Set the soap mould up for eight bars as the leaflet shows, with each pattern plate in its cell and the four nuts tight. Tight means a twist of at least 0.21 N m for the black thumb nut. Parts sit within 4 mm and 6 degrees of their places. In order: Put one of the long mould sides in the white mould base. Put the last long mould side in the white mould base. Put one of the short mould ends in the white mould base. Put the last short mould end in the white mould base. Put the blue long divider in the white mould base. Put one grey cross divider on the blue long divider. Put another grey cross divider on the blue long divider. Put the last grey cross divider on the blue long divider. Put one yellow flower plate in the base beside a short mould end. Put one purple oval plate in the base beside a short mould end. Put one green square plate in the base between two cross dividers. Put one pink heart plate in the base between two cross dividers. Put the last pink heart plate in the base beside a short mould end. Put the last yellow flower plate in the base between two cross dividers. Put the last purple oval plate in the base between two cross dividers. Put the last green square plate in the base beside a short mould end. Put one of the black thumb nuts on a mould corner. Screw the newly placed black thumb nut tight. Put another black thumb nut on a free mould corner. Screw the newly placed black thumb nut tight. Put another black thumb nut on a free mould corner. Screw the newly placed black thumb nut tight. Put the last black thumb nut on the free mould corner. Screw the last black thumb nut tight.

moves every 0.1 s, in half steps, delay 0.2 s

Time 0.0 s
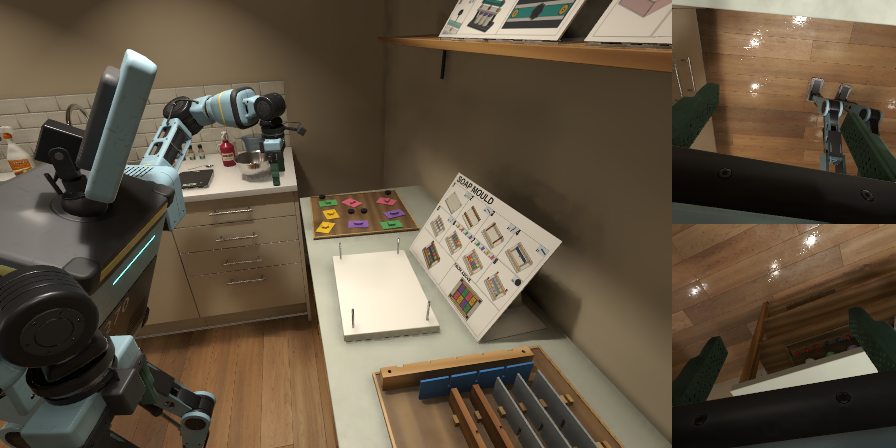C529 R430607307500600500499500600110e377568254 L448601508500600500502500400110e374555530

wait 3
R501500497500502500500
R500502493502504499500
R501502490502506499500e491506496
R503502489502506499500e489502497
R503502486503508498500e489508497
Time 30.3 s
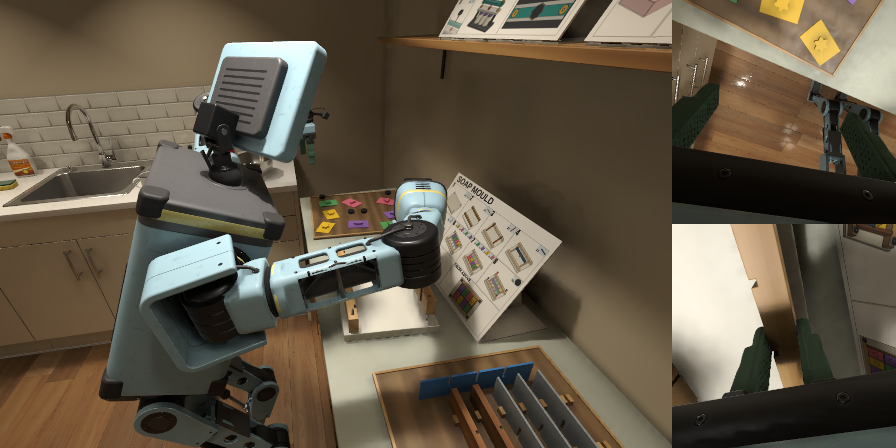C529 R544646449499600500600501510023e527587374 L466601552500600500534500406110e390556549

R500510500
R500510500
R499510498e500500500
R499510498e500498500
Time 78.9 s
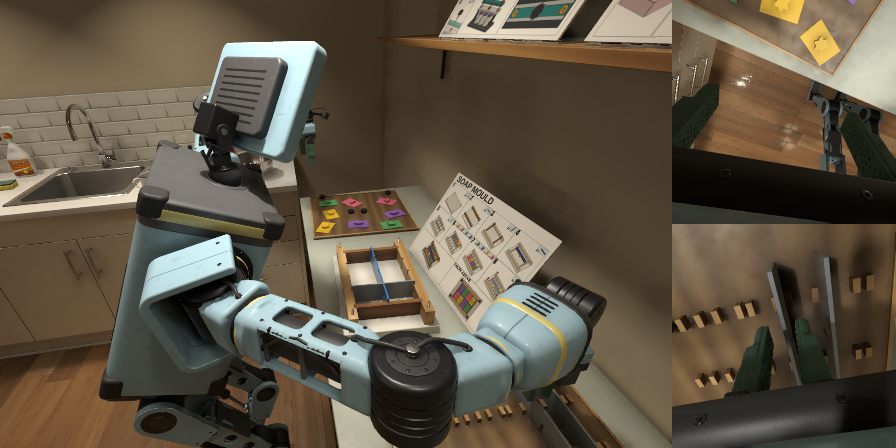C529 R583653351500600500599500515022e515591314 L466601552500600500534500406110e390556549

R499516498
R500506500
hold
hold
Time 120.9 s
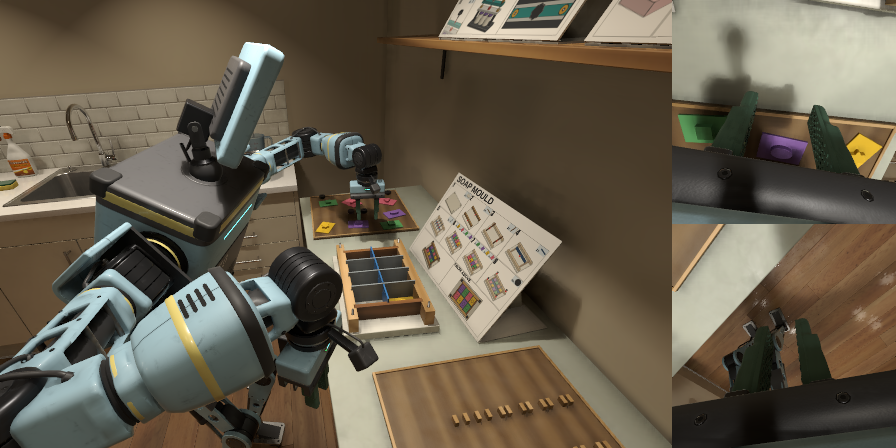C529 R485621333500600500462500407022e420577294 L517643516501600499400501501046e461592569

L482544600500502500500
L486550579
L490542556
L494528532
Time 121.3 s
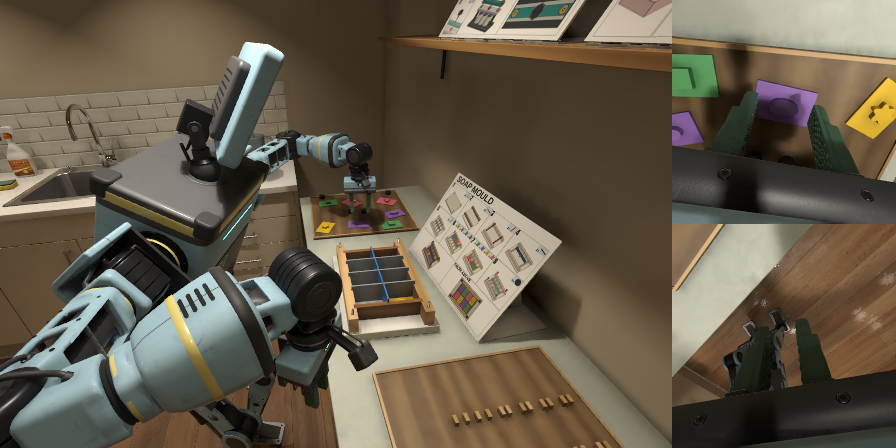C529 R485621333500600500462500407022e420577294 L512651538500600499400500503046e445596576

hold
hold
hold
hold
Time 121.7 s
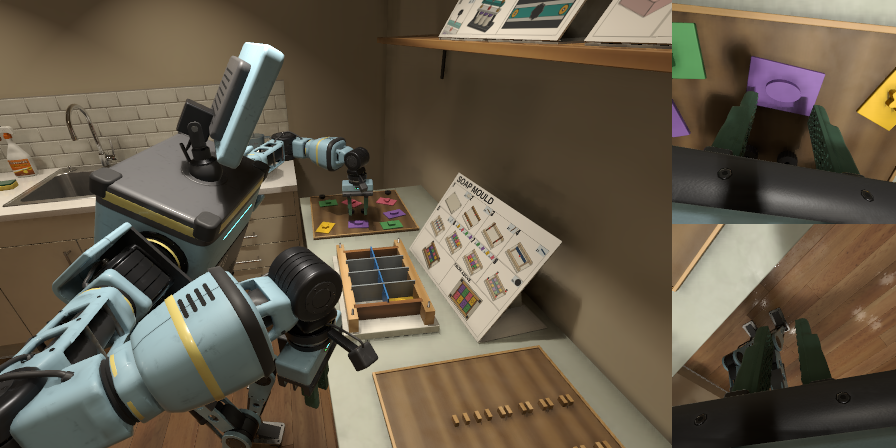C529 R485621333500600500462500407022e420577294 L511655542500600500400500503046e443597577

L500524500
L500548500501502502500
L500550500
L500538500
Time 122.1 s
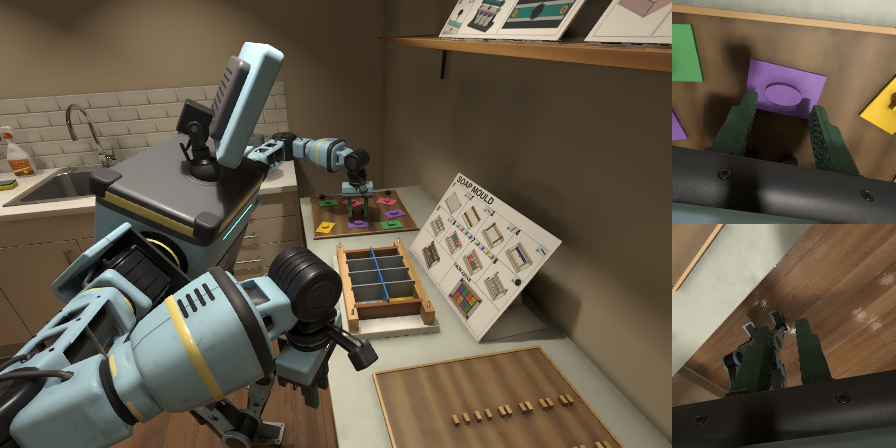C529 R485621333500600500462500407022e420577294 L511660542500600500400500503046e444597577

L500520500
L500506500
hold
hold
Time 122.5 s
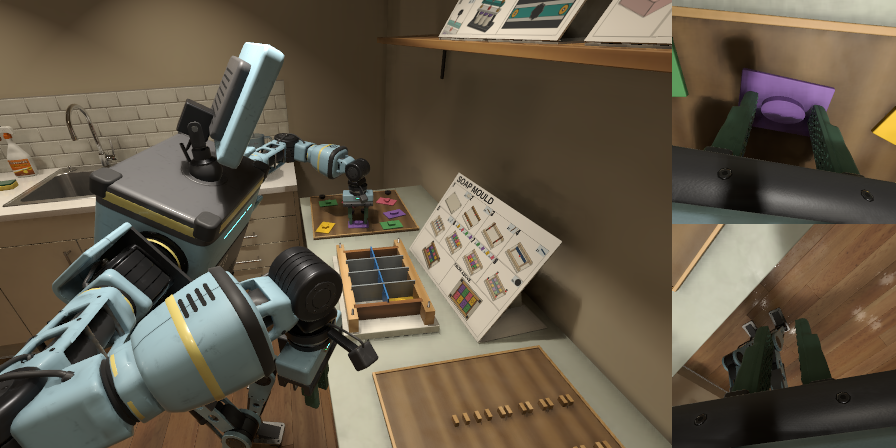C529 R485621333500600500462500407022e420577294 L512665542499600500400499503046e444598577

L500500500500500500460
L500500500500500500460
L500500500500500500460
L500500500500500500490
L500500500500500500490
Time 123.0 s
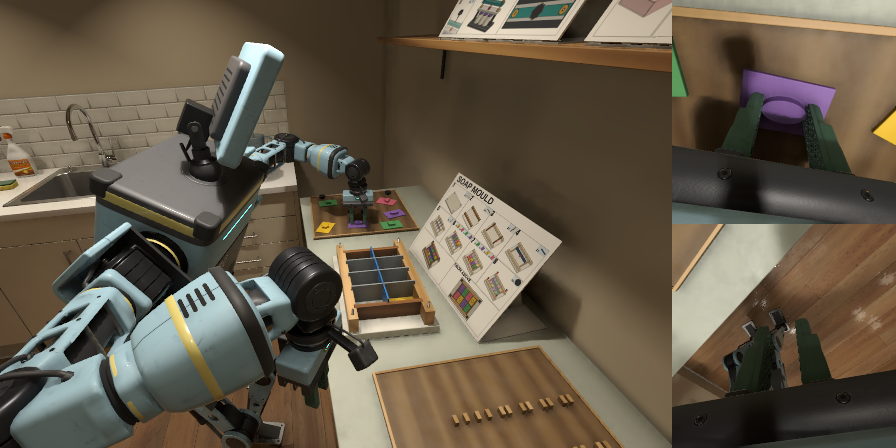C529 R485621333500600500462500407022e420577294 L512665542499600500400499503036e444598577

L500500500500500500490
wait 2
L500494500
L502480499
L502458492
L504438483
L508422467500498500500e518484496
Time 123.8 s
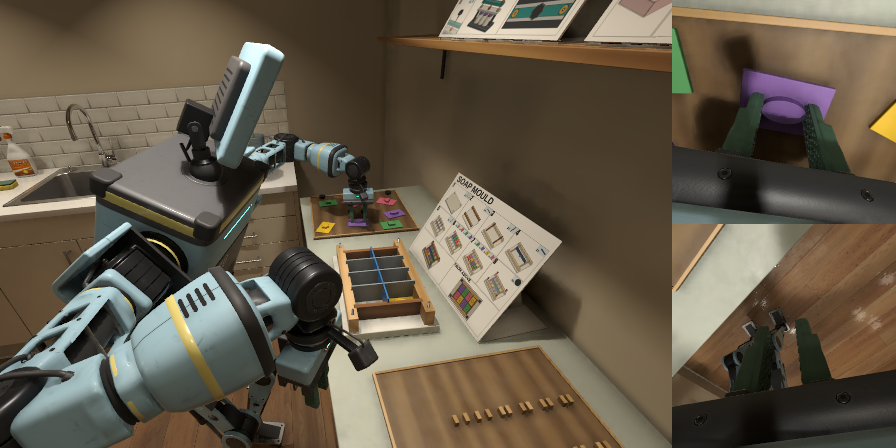C529 R485621333500600500462500407022e420577294 L512659541500600500400500503036e444597577

L514414442500496500500e539476487
L520426417500496500500e560476475
L524454398500496500500e575474465
L527476387500494500500
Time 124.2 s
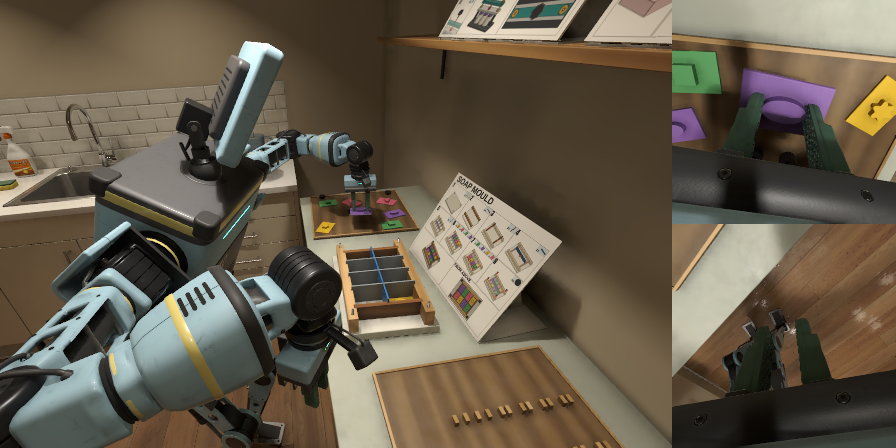C529 R485621333500600500462500407022e420577294 L515643529500600500400500501036e452593574

L527490384500494500500
L527498384498494501500
L528500382498494501500
L528498382500494500500e580482420
